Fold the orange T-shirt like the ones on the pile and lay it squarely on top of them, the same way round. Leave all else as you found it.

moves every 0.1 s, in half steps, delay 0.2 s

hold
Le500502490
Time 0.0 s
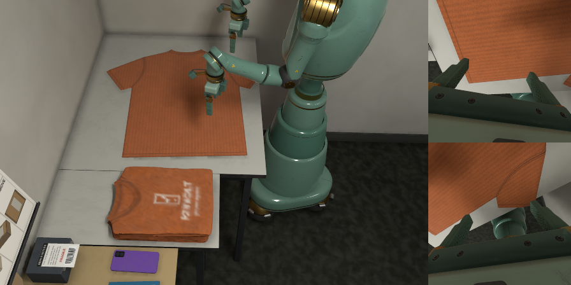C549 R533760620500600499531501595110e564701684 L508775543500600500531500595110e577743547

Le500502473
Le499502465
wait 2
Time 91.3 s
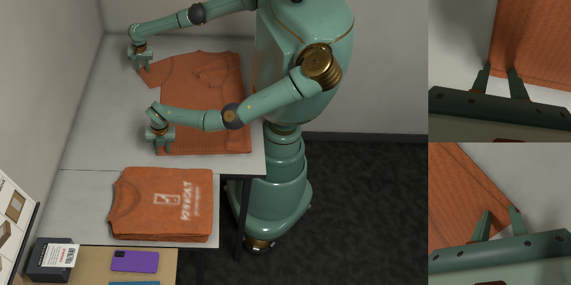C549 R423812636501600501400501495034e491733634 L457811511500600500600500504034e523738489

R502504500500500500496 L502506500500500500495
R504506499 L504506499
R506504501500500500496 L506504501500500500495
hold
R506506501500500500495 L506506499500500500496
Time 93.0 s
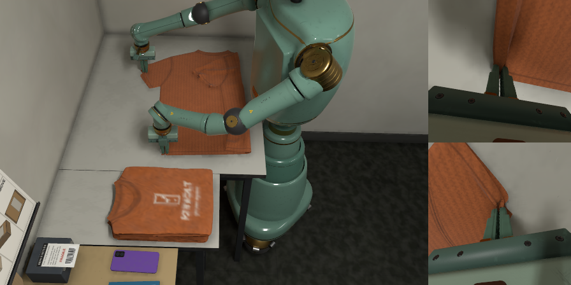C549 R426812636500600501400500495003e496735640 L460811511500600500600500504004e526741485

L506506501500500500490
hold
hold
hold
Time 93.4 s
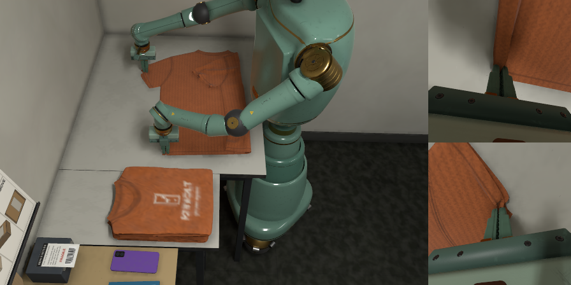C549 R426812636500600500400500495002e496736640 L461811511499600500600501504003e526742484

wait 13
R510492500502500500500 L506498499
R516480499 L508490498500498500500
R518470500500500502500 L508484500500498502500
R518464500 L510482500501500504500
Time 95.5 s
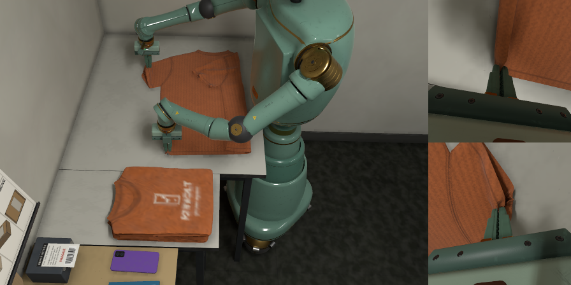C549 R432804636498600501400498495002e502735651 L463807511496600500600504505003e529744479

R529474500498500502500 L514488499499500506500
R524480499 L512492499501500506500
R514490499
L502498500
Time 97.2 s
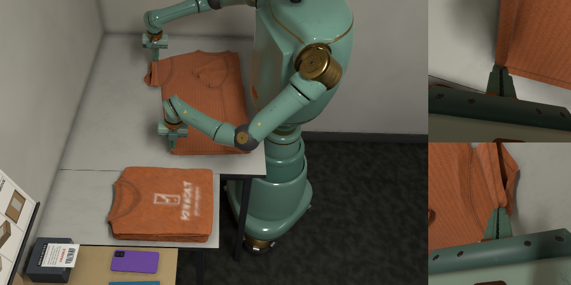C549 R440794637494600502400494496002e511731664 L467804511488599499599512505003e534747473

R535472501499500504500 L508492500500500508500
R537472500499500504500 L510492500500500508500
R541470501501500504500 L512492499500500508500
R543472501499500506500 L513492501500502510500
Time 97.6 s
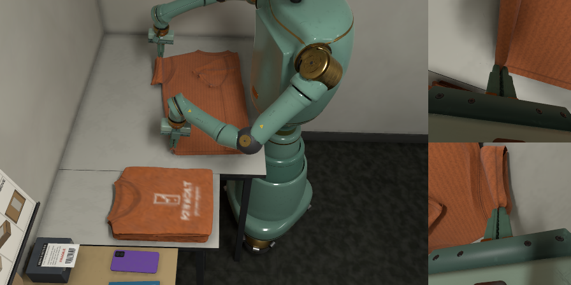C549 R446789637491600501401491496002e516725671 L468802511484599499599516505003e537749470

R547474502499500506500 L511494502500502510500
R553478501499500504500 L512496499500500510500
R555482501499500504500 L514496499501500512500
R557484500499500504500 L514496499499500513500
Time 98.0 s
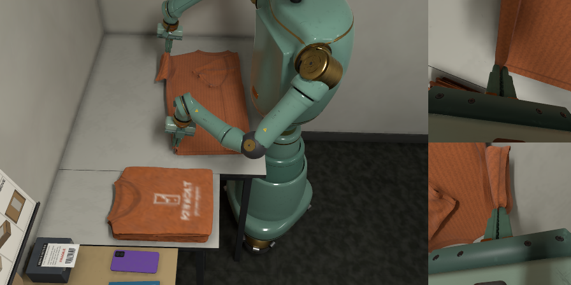C549 R456782637486599501401486496002e523716679 L471801512477597499597523504003e540750467

R561484499499500504500 L516496501499500513500
R562488503499500506500 L516498501499500515500
R560494506499498506500 L516498501501500514500
R560504504499498506500 L516498499501500514500
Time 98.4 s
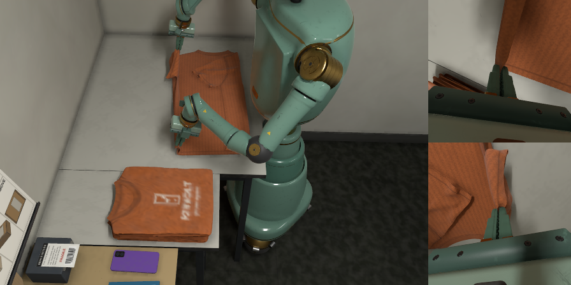C549 R467779637482598501402482496002e528700684 L474800512469595498595531504003e545752464

R560514502499500506500 L516498501499500515500
R560522502499500506500 L516500501499500515500
R560526502499500506500 L516502501499500515500
R555528499500500508500 L516506499499500515500
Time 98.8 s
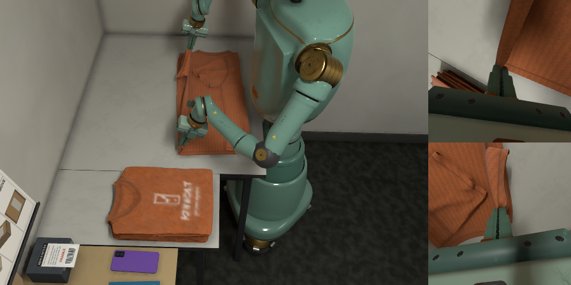C549 R482780638477597500403477495002e531685685 L478800512458591498591542504003e551754461

R549528498500500508500 L514506499499500515500
R545530499500500510500 L512506498501500512500
R541532501500500510500 L512506498500500510500
R537534502501500512500 L510508500500500510500
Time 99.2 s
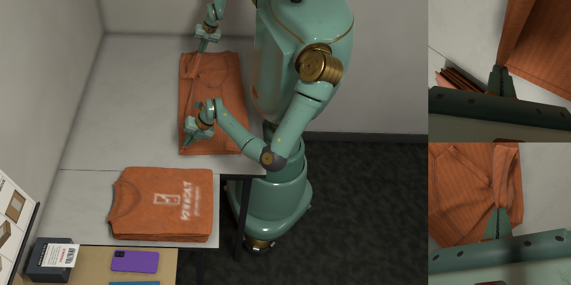C549 R494786638471596500404471496002e532683685 L481801512449586497586551504003e556756458

R533536503501500514500 L509506502500500510500
R531536502501500514500 L509506502500500508500
R529532502499500513500 L506508501499500506500
R525530501499500513500 L506508501499500506500
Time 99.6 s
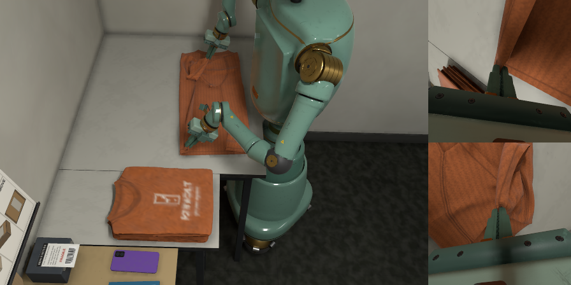C549 R501792639464593500407464496002e533689686 L483802512443582497582557504003e560757457

R522530499501500512500 L506508501
R520528498501500512500 L506506501499500504500
R516522499500500510500 L504506501
R510512498
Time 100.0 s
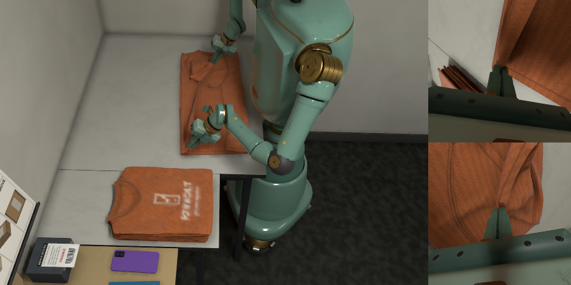C549 R507800639454589499411454496002e533697686 L485804512440580497580560503003e562758457

R504504499500500502500 L500500500500500502500
hold
hold
hold
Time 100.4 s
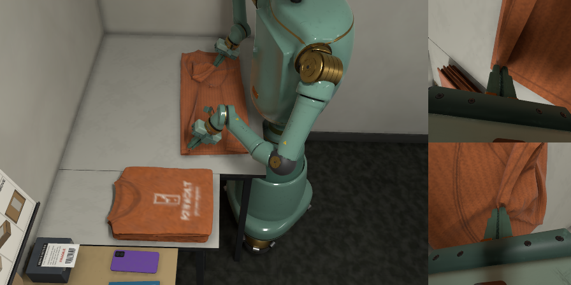C549 R510803639450587499413450496002e534701686 L485805512438579497579562503003e563758457

hold
L500500498
R498500500
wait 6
R506500501 L504500499
R513500501500498500500 L508500498
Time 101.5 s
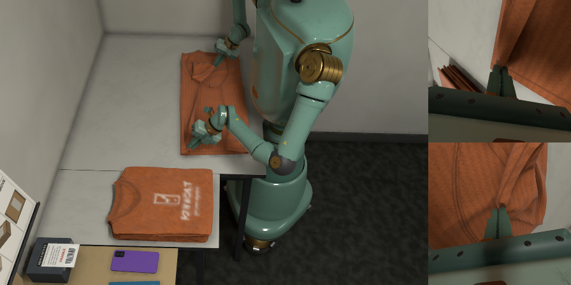C549 R509804639450587499413450496002e534702686 L485805512438579497578562503003e563758457

R516502501 L510502500500500502500
R518502500 L512502499
R520502500 L512502499500500502500
R520502500 L512502499501500504500
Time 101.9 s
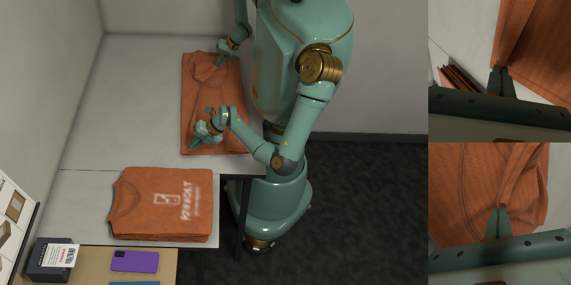C549 R512804639450587499413450495002e534702686 L487805512438578497578562503003e564758456

R521502502 L512502499
R519502502 L511502502
R517502503 L510500500500500502500
R515502501 L508500500
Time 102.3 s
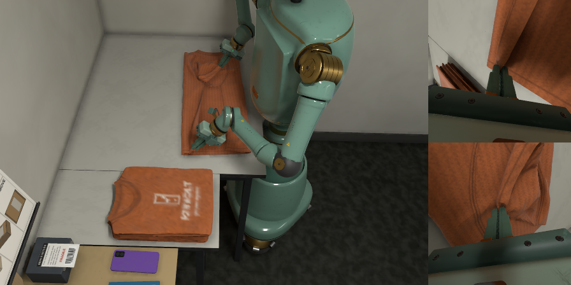C549 R516804639450587499413450495002e535703686 L489806512436577497577564504003e567759455

R508502500
hold
R500500500
hold
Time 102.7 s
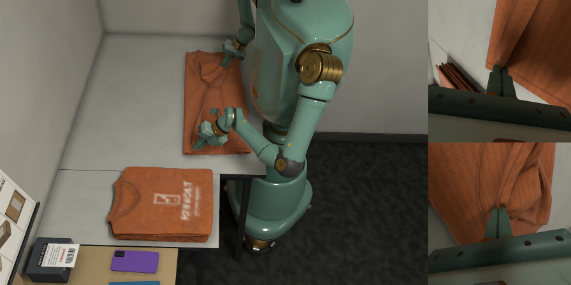C549 R519805639450587499413450495002e535703686 L491806512436577497577564504003e568759455

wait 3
R502498500500500500515 L502500500498500502514
R503496497498500498528 L502498500498500502526
R508494498 L508496500
R512494499 L514492499
R519492502501500496500 L522490499499500496500
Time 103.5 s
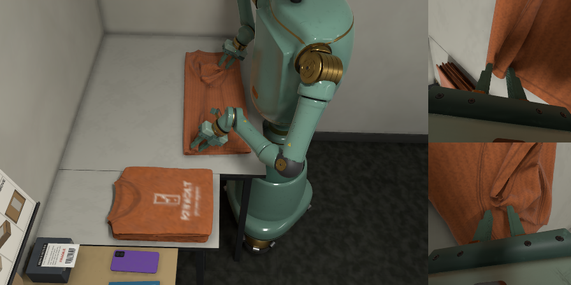C549 R519805639451587498413451496030e535703686 L491806512435576497576565503029e568759455

R521488504501500487500 L527486500500500492500
R519484504502500479500 L529482502501500484500
R517480505501500475500 L529476504501500475500
R511476506500500473500 L526472505502500469500e480500510
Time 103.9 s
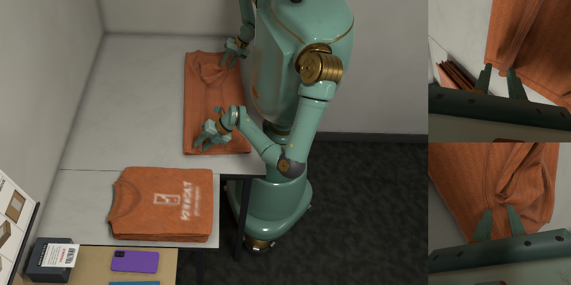C549 R522803639453588498412453496030e535700687 L494804512437577497577563503029e571759454

R505476505500500471500 L520470506501500467500e471500516
R501480504502500471500 L515470505501500467500
R499482504500500473500 L511470506501500467500
R497484503501500475500 L505476505500500469500
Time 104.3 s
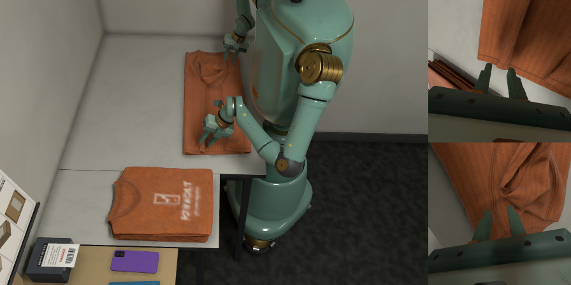C549 R525798641473596499404473495030e533690686 L500798513455589498589545504029e567759456

R496484499500500482500 L501484506500500471500
R500490498500500490500 L501492504500500482500
hold
hold
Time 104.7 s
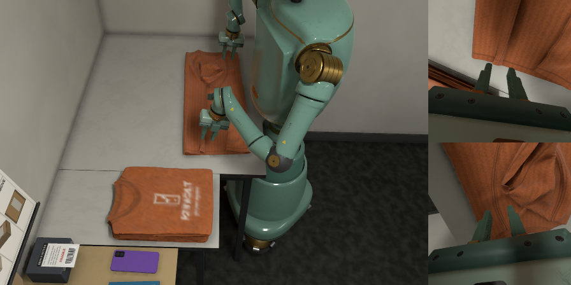C549 R524795641491600500401491495030e532683685 L502793514476597499597524504029e560759461

hold
hold
hold
R489496496500510498515 L496498501502490498500
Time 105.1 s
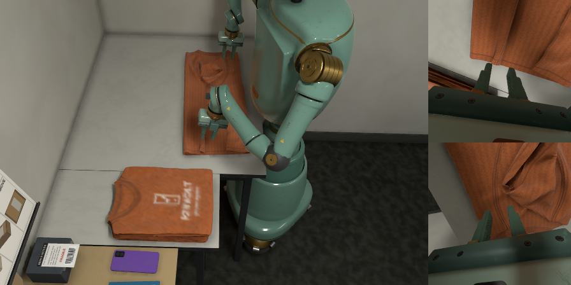C549 R524794641492600500400492495030e532683685 L502793514478598499598522504029e559759461

R476494495499520496500 L492498502505480497500
R469496496499524496500 L490500502505476497500
R467498497499524496500 L490500502505474495500
R467498497499526496500 L488500501505474495500
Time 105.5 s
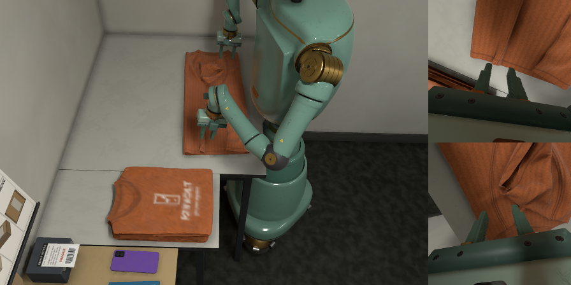C549 R522794641494600500400494502045e531683685 L501792514480598499597520511029e558759462

R467498499499528496500 L488500501505472497500
R467496499497530497500 L486500503505470497500
R465496497497530497500 L486500503505470497500
R464498495499530496500 L486502501503470495500
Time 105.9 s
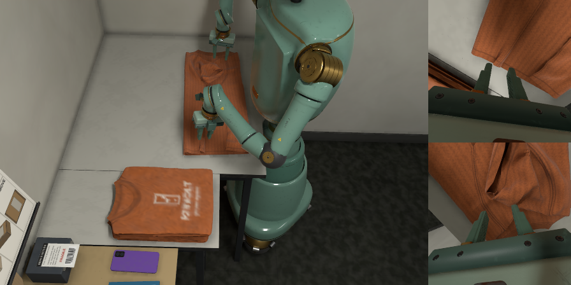C549 R515794640497600501402497522045e531685685 L498793515483599499594516531029e556759465

R464500495501532496500 L486502501505468495500
R464500495500534498500 L486502501505468495500e494504518
R464500495500534498500 L488502501503468495500
R465500497500532500500 L488502502503466495500
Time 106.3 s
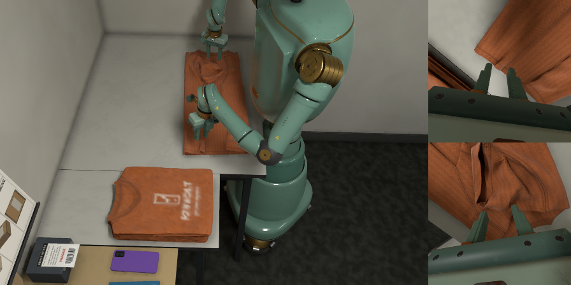C549 R508793639500600500409500541045e531688685 L495793515486599499586512550029e553759468

R467500497500532500500 L486502501503466497500
R469500496500534500500 L486502501503466495500
R469502496500534500500 L486502501503466495500
R469504496500534500500 L484504503503468495500
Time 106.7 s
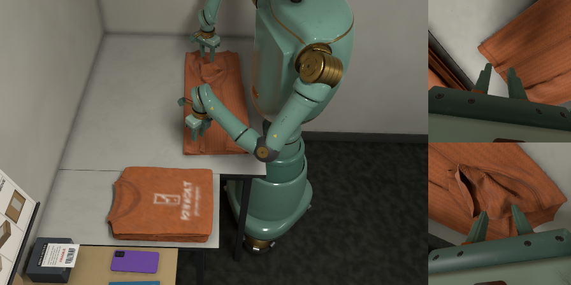C549 R500793638501600500424501565045e530694685 L492794515490600499569507572029e551759471

R469506496500534500500 L484506501503468493500
R469508496500532500500 L486506501501468494500
R471508496500532500500 L488508501501468496500
R472510496500532502500 L490510500501468496500
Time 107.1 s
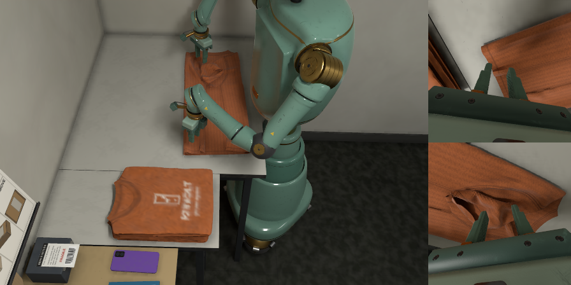C549 R494794638501600500441501581045e530700685 L488795516494600500551503586029e548759475

R477512497500530502500 L490510500502468498500
R481510498502530500500 L490510502500470498500
R485510497502528500500 L494512501500472498500e501506516
R489518496500528500500 L496516501500474500500
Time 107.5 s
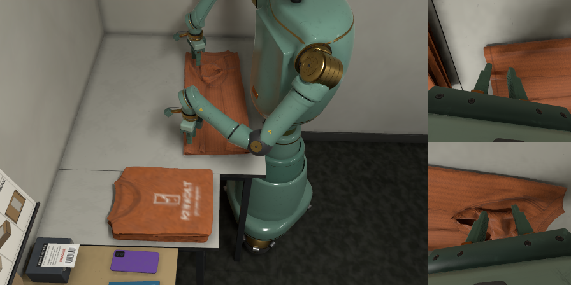C549 R487797637501600499465501593045e529707684 L485797516499600500526500597029e546758477

R491524496500526502500 L497522503500474500500
R493530497500524502500 L498530500500474500500
R498534498500522500500 L500532500500478502500
R505530497 L504526501500488502500
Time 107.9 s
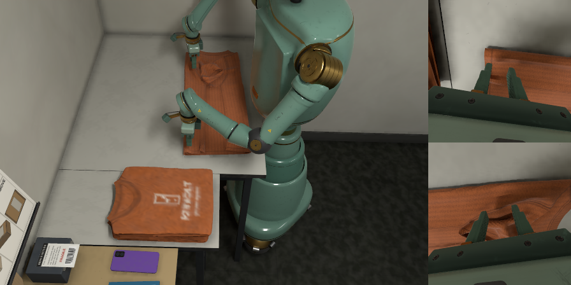C549 R485801636501600500485500599045e528713682 L484801516500600499505501600029e546759480

R514520497500504500500 L509516502
R522512497 L516508501
R528506496 L521504502500500500500
R533500493 L523502501
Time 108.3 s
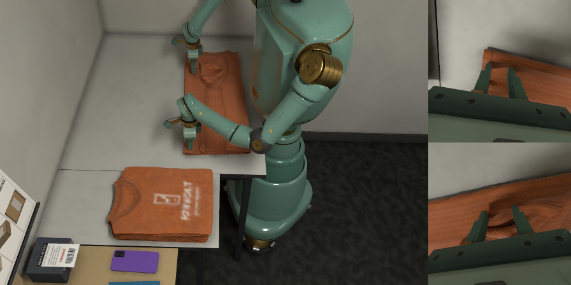C549 R485806635501600500495500600045e529718681 L484806516500600500495500600029e548761481

R535498493 L523502501
R535500493 L522500499
R537500492 L520498500
R535500493 L520500500
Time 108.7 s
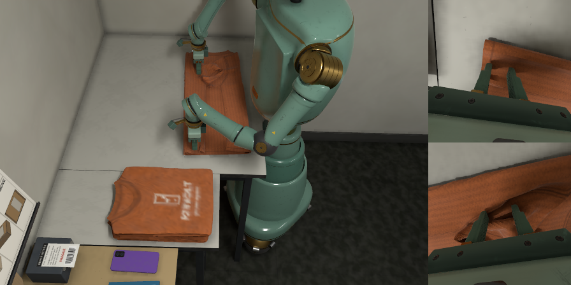C549 R492807634501600500495500600045e530716682 L489807516500600500495500600029e552762480

R535500493 L520502500
R535502493 L520504500
R536502494 L521502502
R536500494 L521502502
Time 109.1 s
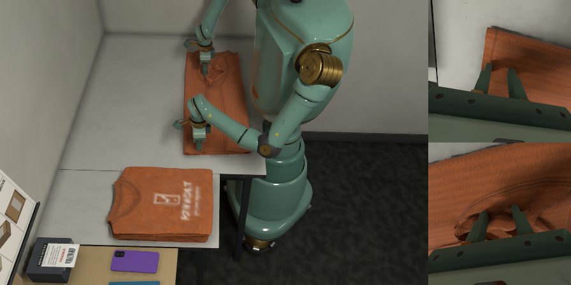C549 R499808633501600500495500600045e531713683 L493807516499600500495500600029e555764479

R535498493 L521502502
R535496493 L520502500
R536498494 L520500500
R536498494 L520498500
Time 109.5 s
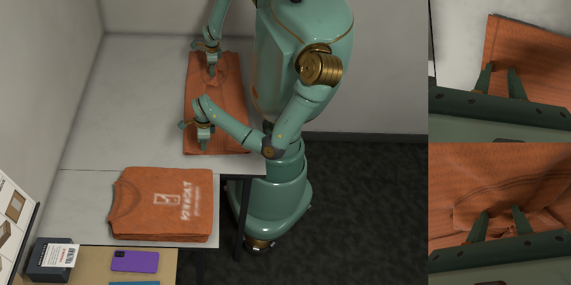C549 R507808631501600500495500600045e532712684 L497808517499600500495500600029e559765478

R535498493 L521498502
R533500493 L523498501
R535500493 L520496500
R537500492 L518486500
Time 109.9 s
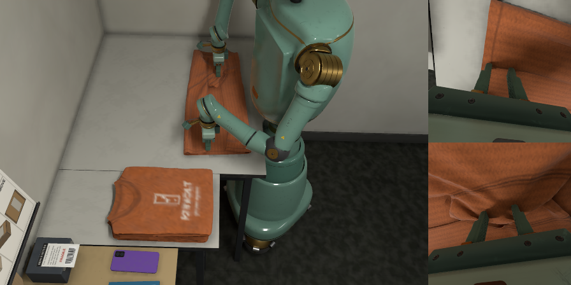C549 R514808630501600500495500600045e533710684 L501808517499600500495500600029e562766477

R537498492 L518476500
R535496493499500496500 L515468501
R532492495500500492500 L512464499
R524480497501500487500 L509462502e487492486
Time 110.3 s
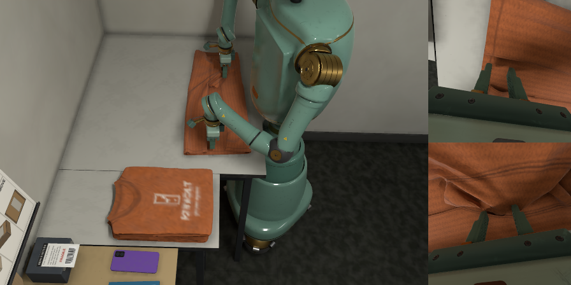C549 R522808628501600500495500600045e534710685 L506805517499600500495500600029e565767476

R514468499501500484500 L507466503e474482473
R504462499500500482500 L504476501e473482471
R500462498500500482500 L504484499e480486476
R498476500
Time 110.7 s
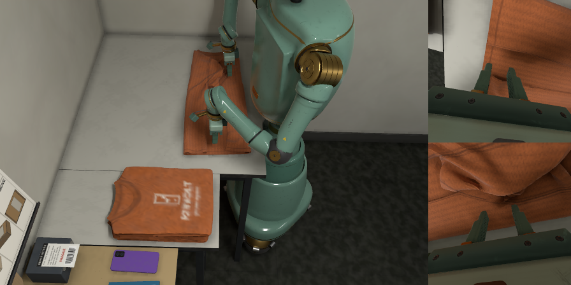C549 R527803628510600500495500600045e533707685 L508797517499600500495500600029e562765473

R500490500
R500498500500500498500
R500500500 L500498500
hold
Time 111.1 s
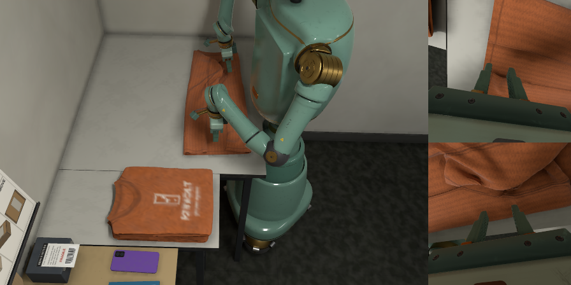C549 R527798628518598500495501600045e532704685 L509795517500600499495500600029e560763470

R500500500
R496500499 L500500498 B499500499
R491500498500498500500 L497500497500498500500 B498501497
R485500497 L495500495 B496502495
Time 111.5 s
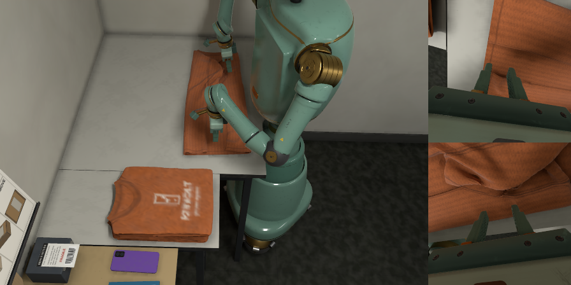C549 R527798628518598500495501600045e532704685 L509795517500600500495500600029e560763470

R481498496500496500500 L491498494500496500500 B494503493
R476498495 L488498492500496500500 B492503491
R470500494500496502500 L486500491500496500500 B490504489
R464500493500494502500 L486500491500496500500 B489504488
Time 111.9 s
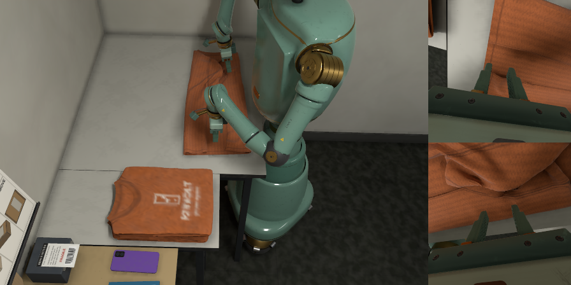C549 R527798628519598500495501600045e535706685 L508795517500600500495500600029e560763470

R461498490500494500500 L483498489500494500500 B488505486
R457500489500494500500 L481498486500494500500 B487506485
R455500489500494500500 L481500486500494502500 B486506484
R453498490500494500500 L481500486500492502500 B486506483
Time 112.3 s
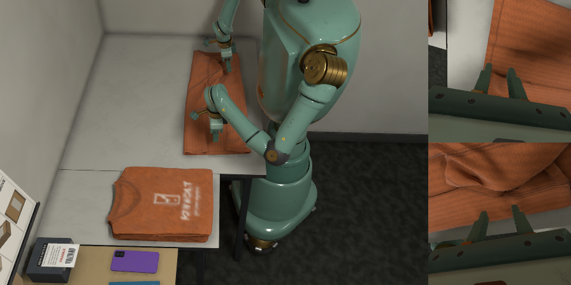C549 R527798628518598500495501600045e544711685 L509795517500600500495500600029e560762470

R451500490500492500500 L479500486500492500500 B486506482
R449500490500492502500 L476498485500492500500 B485506482
R451500490500494502500 L476498485500494500500 B485506483
R455498489500494500500 L481498486500494500500e497498505 B485506483
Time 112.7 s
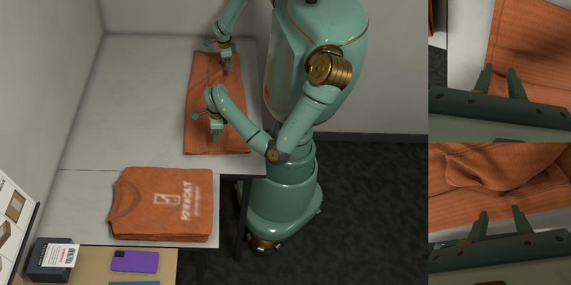C549 R527798627519598500495501600045e555720683 L508795517500600500495500600029e561761470

R455500489502494500500 L481500486500494500500 B486506484
R457500491500494502500 L481500488500494500500 B487506485
R459500490500494502500 L481500488500494500500 B488505485
R463498491500494500500 L485498489500494502500 B489504487
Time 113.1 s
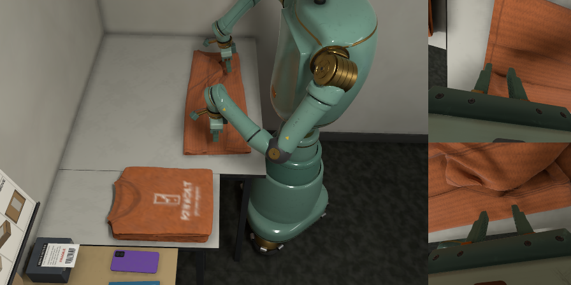C549 R527798627519598500495501600045e563727679 L509795517500600500495500600029e562760471

R468500494500496500500 L486500491 B490504489
R474500495500496500500 L488500490500496500500 B492504490
R478500494 L490500492500496500500 B493503492
R483498495500498502500 L493498495 B495502495
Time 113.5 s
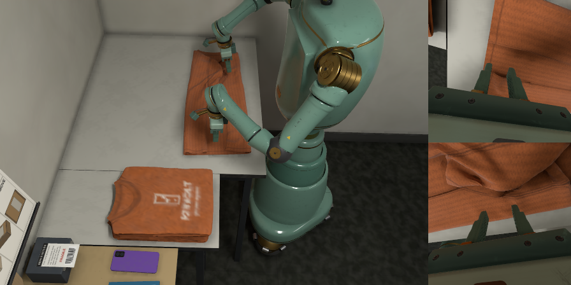C549 R527798627518598500495501600045e568731675 L509795517500600500495500600029e562760471

R492500500 L496498499 B497501497
hold
hold
R500498500
